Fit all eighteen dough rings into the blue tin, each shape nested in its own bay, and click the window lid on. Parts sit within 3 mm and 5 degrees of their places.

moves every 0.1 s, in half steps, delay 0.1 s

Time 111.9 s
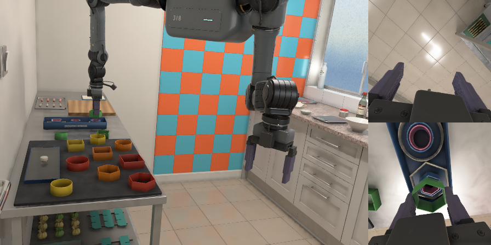C515 R396613676499600500467500594055e400470655 L561588454499600500421499561094e571550541

R500516500
R500510500
hold
hold
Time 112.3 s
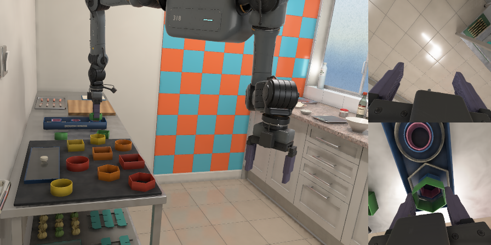C515 R396616676499600500467500595055e400474655 L561588454499600500421499561094e572550541

hold
R500504500
R500508502
R500510500
R500510500
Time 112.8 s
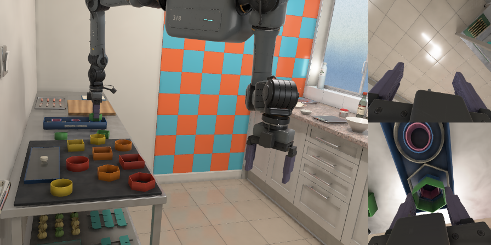C515 R395617676499600500467500595055e400475655 L561588454499600500421499561094e572550541

R500508500
R500508502
R500510502
R502510500
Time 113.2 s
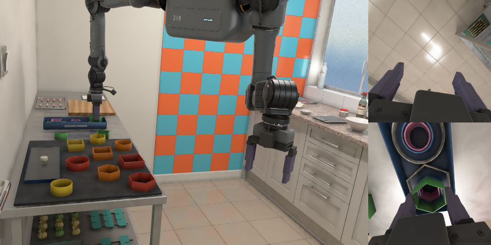C515 R395619676499600500467500595055e401477655 L561588454499600500421499561094e572550541

R500510500
R500508500
R500508500
R500510500
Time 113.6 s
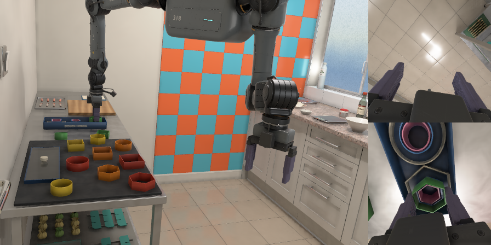C515 R396621676499600500467500595055e401479655 L561588454499600500421499561094e572550541

R500510500
R500508500
R500504500
hold
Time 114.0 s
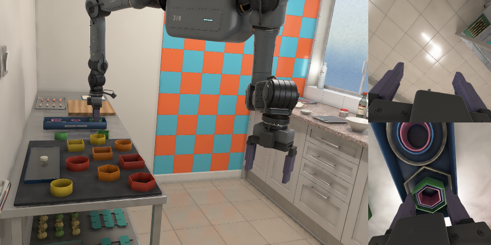C515 R396623676499600500467500595055e401481655 L561588454499600500421499561094e572550541

hold
R500500500500500500496
R500502500500500500509
R500504500
R500504498
hold
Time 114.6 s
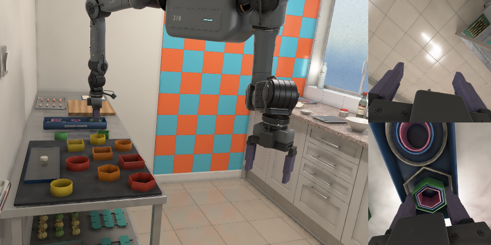C515 R396624676499600500467500595055e401482655 L561588454499600500421499561094e572550541

R498504500
R500504500
R502504500
hold
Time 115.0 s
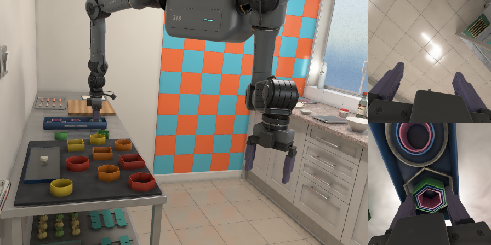C515 R396625676499600500467500595056e401483655 L561588454499600500421499561094e572550541

R500500500
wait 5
R500500500500500500514
R500500500500500500511
hold
hold
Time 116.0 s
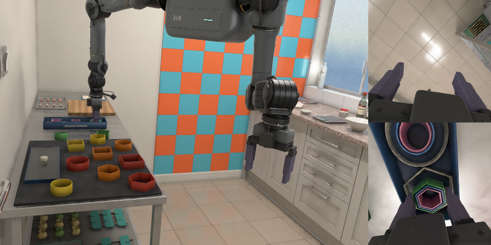C515 R396625676499600500467500595056e401483655 L561588454499600500421499561094e572550541

hold
hold
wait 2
R500490500
R500478500
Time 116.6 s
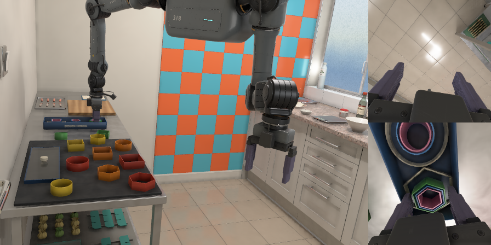C515 R396624676499600500467500595067e401483655 L561588454499600500421499561094e572550541

R500464500
R503456497
R512458474500504500500
R524466448498508500500
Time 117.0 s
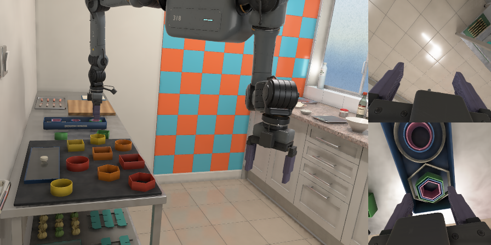C515 R396616675499600501468499595067e400475655 L561588454499600500421499561094e572550541

R533478425498512500500
R537486414500514500500
R541494409500514500500
R542502409500514500500
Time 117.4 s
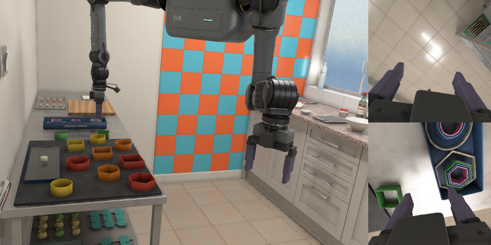C515 R404612658499600500477500597067e400467655 L561588454499600500421499561094e572550541

R540510412500514500500
R536518420500514500500
R529524435500510500500
R521528451500506500500
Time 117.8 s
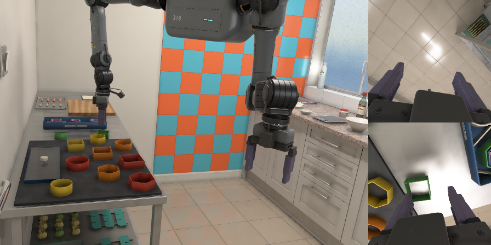C515 R412614640499600500487500599067e399470654 L561588454499600500421499561094e572550541

R512526472500504500500
R506522489
R501512496500502500500
R500504498
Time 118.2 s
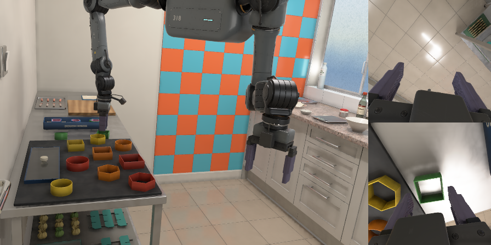C515 R415620634498600500490499599067e399478653 L561588454499600500421499561094e572550541

hold
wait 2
R500504502
R502510502
R502512502
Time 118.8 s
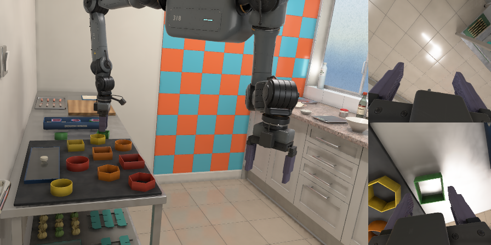C515 R415620634498600500490499600067e399479653 L561588454499600500421499561094e572550541

R502512502500498500500
R502510502
R502510500
R500512500
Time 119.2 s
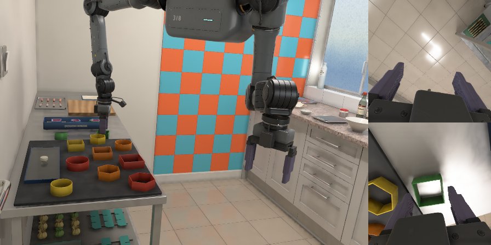C515 R415623635498600500489499599067e399481653 L561588454499600500421499561094e572550541

R498512500
R500510500
R500510500
R500510500
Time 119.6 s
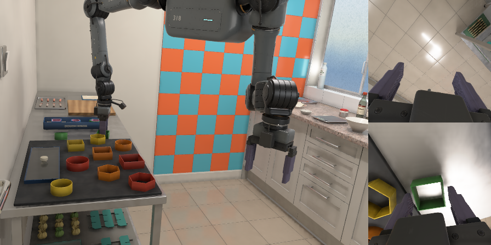C515 R415625635498600500489499599067e400483652 L561588454499600500421499561094e572550541

R500506500
R500502500
hold
hold
R500500500500500498497
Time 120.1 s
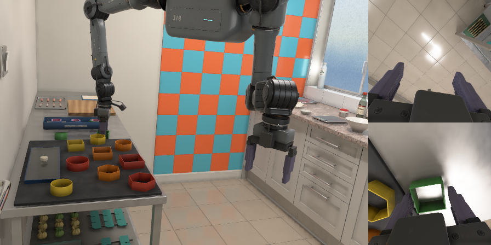C515 R415627635498600500489499599067e400485652 L561588454499600500421499561094e572550541

hold
hold
hold
hold
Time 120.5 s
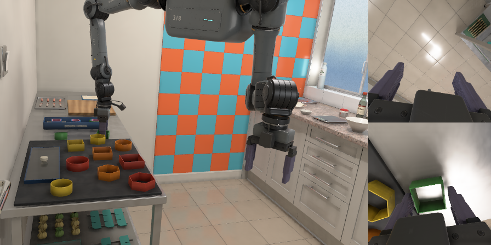C515 R415627635499600501489499599067e400485652 L561588454499600500421499561094e572550541

R500500500500500500497
hold
R500500500500500500497
hold
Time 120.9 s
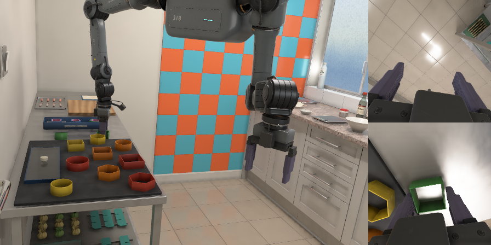C515 R415627635499600501489499599061e400485652 L561588454499600500421499561094e572550541

R500500500500500500497
hold
R500500500500500500497
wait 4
R500490500500500500497
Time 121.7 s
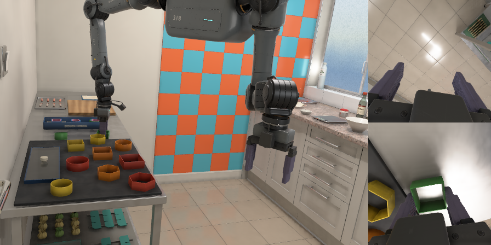C515 R415627635499600501489499599056e400485652 L561588454499600500421499561094e572550541

R500480500
R500468500
R500458500
R498452502
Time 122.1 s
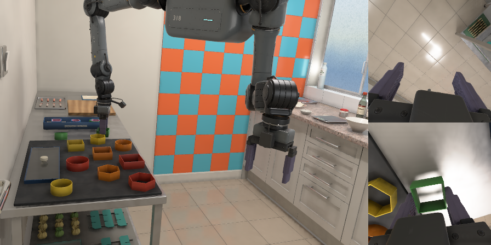C515 R415622635499600501489499599056e399481653 L561588454499600500421499561094e572550541

R493452503
R473458510500498500500
R450464522500494500500
R430472530500492500500
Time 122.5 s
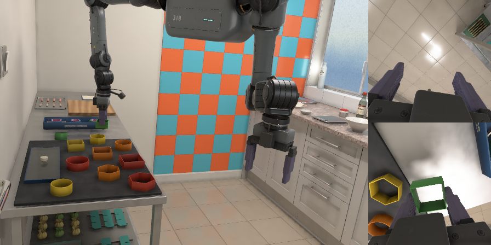C515 R412612636499600501489499599056e399470654 L561588454499600500421499561094e571550541

R417480535500492500500
R411486534500492500500
R410488536500492500500
R410492536500492500500
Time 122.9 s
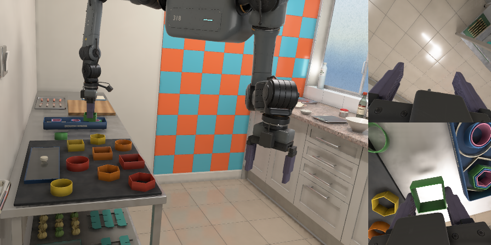C515 R395607643499600501483499598056e399463654 L561588454499600500421499561094e571550541

R412496536500492500500
R412498536500490500500
R412500536500490500500
R415504535500492500500
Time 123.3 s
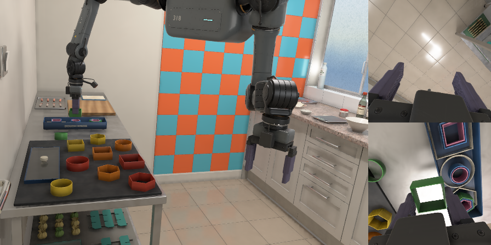C515 R375606651499600500476500597056e399465654 L561587454499600500421499561094e571550541

R419508535502492500500
R428512529502494500500
R440516524500494500500
R457518517
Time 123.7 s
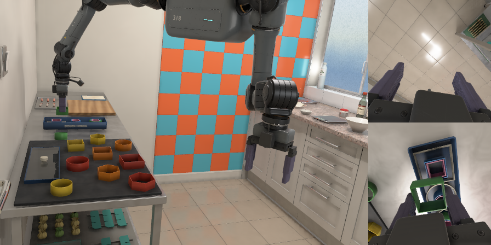C515 R357608658500600501470499595056e398474652 L561588454499600500421499561094e572550541

R475520511
R489522504502498502500
R496520501
R500518502
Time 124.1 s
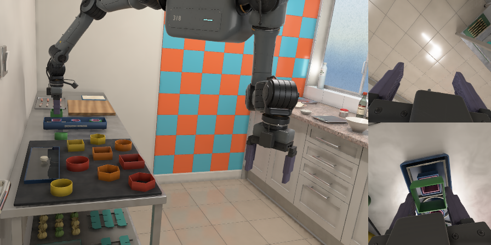C515 R351612661499600500468500595056e398483650 L561588454499600500421499561094e572550541

R500514502
hold
R500502500
hold
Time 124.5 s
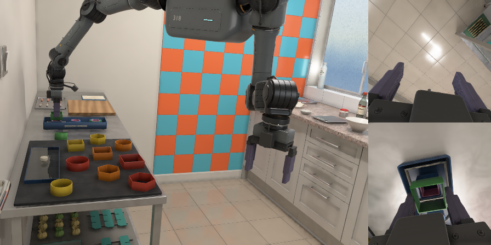C515 R351615661499600501468499595056e398486649 L561588454499600500421499561094e572550541

R500500500
R500502500
R500504500
R500508498
R498510498
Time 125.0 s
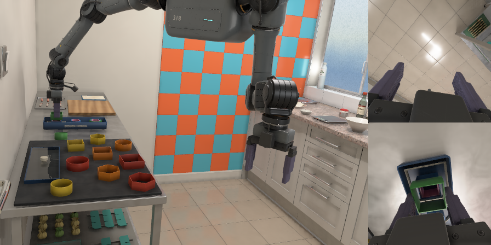C515 R351616661499600501468499595056e398486649 L561588454499600500421499561094e572550541

R498512498
R500512500
R500510502
R500510500
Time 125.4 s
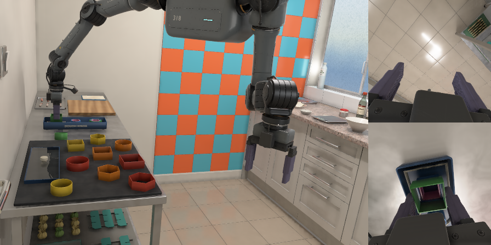C515 R350618661499600501468499595056e398489648 L561588454499600500421499561094e572550541

R500510500
R502512500
R500512500
R500510500
